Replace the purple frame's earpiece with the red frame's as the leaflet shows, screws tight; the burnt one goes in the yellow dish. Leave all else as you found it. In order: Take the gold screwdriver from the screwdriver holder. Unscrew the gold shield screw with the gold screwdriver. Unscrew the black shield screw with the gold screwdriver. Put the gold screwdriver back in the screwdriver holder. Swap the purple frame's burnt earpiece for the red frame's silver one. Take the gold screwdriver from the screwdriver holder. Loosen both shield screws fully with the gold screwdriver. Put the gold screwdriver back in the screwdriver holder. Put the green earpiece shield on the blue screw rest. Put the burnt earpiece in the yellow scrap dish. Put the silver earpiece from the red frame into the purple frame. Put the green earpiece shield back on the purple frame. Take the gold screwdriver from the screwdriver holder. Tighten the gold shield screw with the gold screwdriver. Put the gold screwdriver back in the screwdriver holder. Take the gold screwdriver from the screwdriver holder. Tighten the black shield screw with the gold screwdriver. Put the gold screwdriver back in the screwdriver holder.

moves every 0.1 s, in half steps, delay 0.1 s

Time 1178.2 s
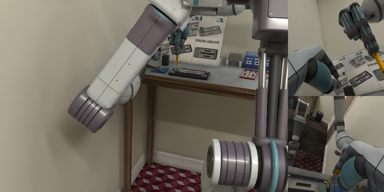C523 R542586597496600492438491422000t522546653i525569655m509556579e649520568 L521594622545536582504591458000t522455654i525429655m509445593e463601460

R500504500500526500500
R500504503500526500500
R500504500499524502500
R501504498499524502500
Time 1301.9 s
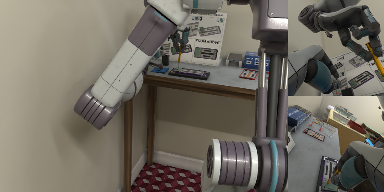C523 R546586608511599498579491439000t522546653i525567655m509556578e603504565 L524593630545536582504591458000t522455654i525429655m509445593e465603468

R499506502499526502500
R500506503499526502500e497510500
R500506503498526499500
R499506502500526500500
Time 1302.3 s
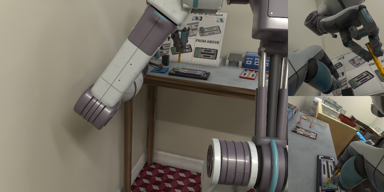C523 R546586608510599496566491426000t522546653i525567655m509556578e603506565 L524593630545536582504591458000t522455654i525429655m509445593e465603468

R499506502500524500500
R500504503500524500500
R500504500499526502500e514520505
R500506500499526502500
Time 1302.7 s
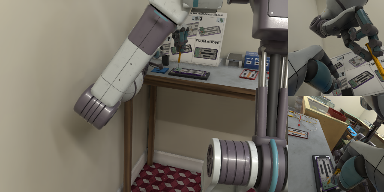C523 R546586608510599495551490415000t522546653i525567655m509556578e603508565 L524593630545536582504591458000t522455654i525429655m509445593e465603468

R502506501500522500500e517524504
R500504500500520500500
R500506500500516500500e515522503
R500506500500512500500
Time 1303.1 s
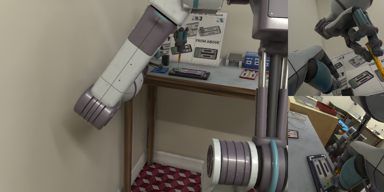C523 R546586608509599493536490407000t522546653i525567655m509556578e607512565 L524594630545536582504591458000t522455654i525429655m509445593e465603468

hold
R499504502499502502500
hold
hold
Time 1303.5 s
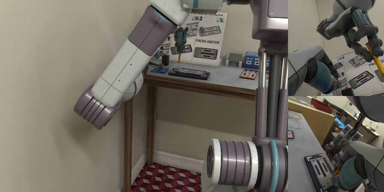C523 R545586608508599492531490405000t522546653i525567655m509556578e608514566 L524593630545536582504591458000t522455654i525429655m509445593e465603468

Rt503518494
R502506501
hold
R502504501500504500500
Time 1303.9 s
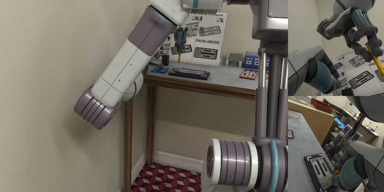C523 R545586608508599492531490405000t522546653i525567655m509556578e608514566 L524593630545536582504591458000t522455654i525429655m509445593e465603468

R500504503500508500500
R502506504500514500500
R502506501500518500500
R502506501500522500500
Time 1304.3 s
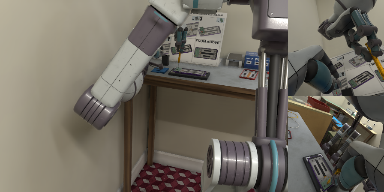C523 R545586608508599492525490404000t522546653i525567655m509556578e609514566 L524593630545536582504591458000t522455654i525429655m509445593e465603468

R502506501500524500500
R502506501500526500500
R499506502499526502500
R499504502499526502500
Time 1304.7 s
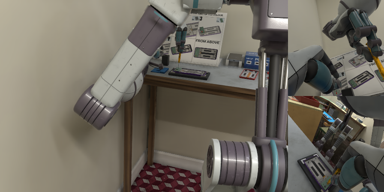C523 R546586608507599491508490401000t522546653i525567655m509556578e614515567 L524593630545536582504591458000t522455654i525429655m509445593e465603468

R502504501499526502500
R502506501500526500500
R502506501500524500500
R502506501500524503500
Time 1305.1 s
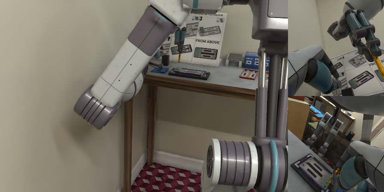C523 R545586608505599490489490401000t522546653i525567655m509556578e619516568 L524593630545536582504591458000t522455654i525429655m509445593e465603468

R502506501500526503500
R503504502500526500500
R502504501500526500500
R500504503499526502500
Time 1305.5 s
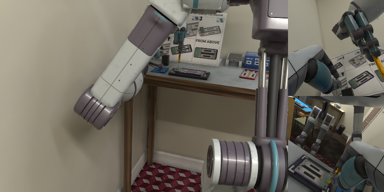C523 R546586608503599489471491405000t522546653i525567655m509556578e627517568 L524593630545536582504591458000t522455654i525429655m509445593e465603468

R500504503499526502500
R503504502499526502500e542518500
R502504501502526501500e544528497
R502504501502526501500
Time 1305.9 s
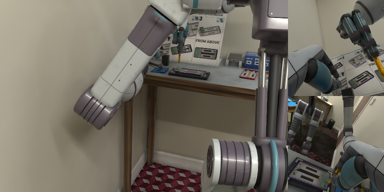C523 R546586609500599488451490413000t522546653i525567655m509556578e637520568 L524593630545536582504591458000t522455654i525429655m509445593e465603468

R502504501499526502500
R502504501499526502500
R502504501502524501500
R502504501502526501500
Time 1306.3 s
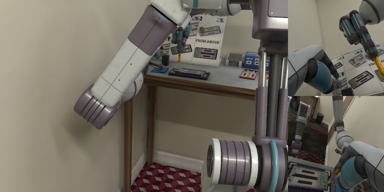C523 R546586609498599488438490423000t522546653i525567655m509556578e643521568 L524593630545536582504591458000t522455654i525429655m509445593e465603468

R502504501500526500500
R502504501499526502500
R502504501500526503500
R502504501502526501500
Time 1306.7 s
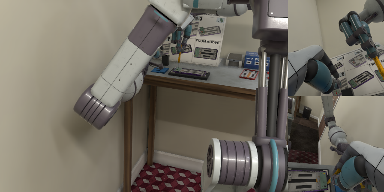C523 R546586609497599489424490436000t522546653i525567655m509556578e651521567 L524593630545536582504591458000t522455654i525429655m509445593e465603468

R502504501500526500500
R502504501499524502500
R503504502500524500500
R502504501502526501500
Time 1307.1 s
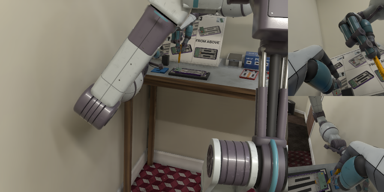C523 R546586609495599490413490451000t522546653i525567655m509556578e658521566 L524593630545536582504591458000t522455654i525429655m509445593e465603468

R502504501502526501500
R503504500502526501500
R502504501500526500500
R502504501500524500500
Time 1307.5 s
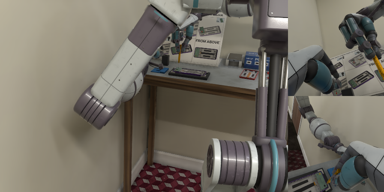C523 R546586609493599492406491468000t522546653i525567655m509556578e665519565 L524593630545536582504591458000t522455654i525429655m509445593e465603468

R502504501502520501500
R502504501502516501500
R500504503499512502500
hold
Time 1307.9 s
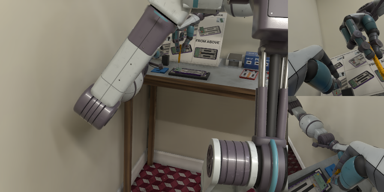C523 R546586609492599493402491483000t522546653i525567655m509556578e670517564 L524593630545536582504591458000t522455654i525429655m509445593e465603468

R502504501500502500500
hold
hold
R500500503
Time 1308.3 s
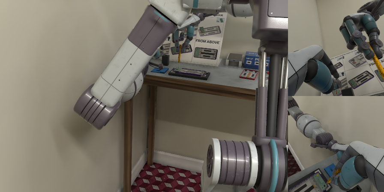C523 R546586609491599492402490486000t522546653i525567655m509556578e671517564 L524593630545536582504591458000t522455654i525429655m509445593e465603468

R500496503
R500494503501492498500
R499494502501482498500
R498494499500470500500
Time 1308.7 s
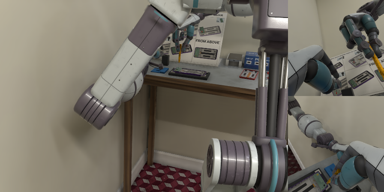C523 R546585609492599492402491482000t522546653i525567655m509556578e670517564 L524593630545536582504591458000t522455654i525429655m509445593e465603468

R497496498500458500500
R497500500500448500500
R496500502498438499500
R494500501498426499500
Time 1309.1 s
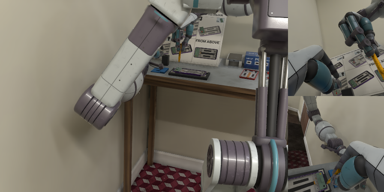C523 R546585609494599490414490451000t522546653i525567655m509556578e661520566 L524593630545536582504591458000t522455654i525429655m509445593e465603468

R494498498501416498500
R495500497501412498500
R497500498501412496500
R497500498501412496500
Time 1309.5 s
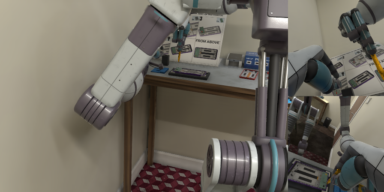C523 R545584609499599489458489410000t522546653i525567655m509556578e637520568 L524593630545536582504591458000t522455654i525429655m509445593e466603468

R496498499501412496500
R497498498501412496500e394470487
R497498498503412495500e410444489
R498498499503412495500e426428487
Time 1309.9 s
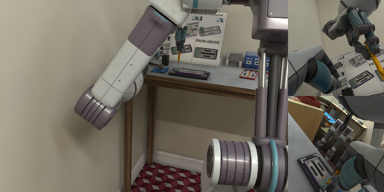C523 R545585609506599491521490403000t522546653i525567655m509556578e613516567 L524594630545536582504591458000t522455654i525429655m509445593e465603468

R501494498502412497500e446432487
R502500497502412497500
R502498497501412498500e502468501
R502504497501412498500e524490507
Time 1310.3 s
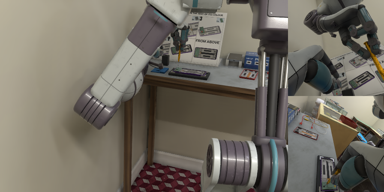C523 R545584608510599498580491441000t522546653i525567655m509556578e603502565 L524594630545536582504591458000t522455654i525429655m509445593e465603468

R501500498503412500500e539500510
R502494501503412500500e552504512
R501502498503412500500e563520515
R501502498503412500500e575532515
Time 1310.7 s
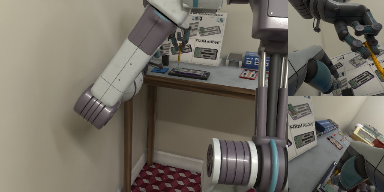C523 R546585608509599504599491494000t522546653i525567655m509556578e611502567 L524594630545536582504591458000t522455654i525429655m509445593e465603468

R502496501502412501500e584538512
R504502498502412501500e592550508
R503500500502412501500e598542503
R503500500502414501500e600530499
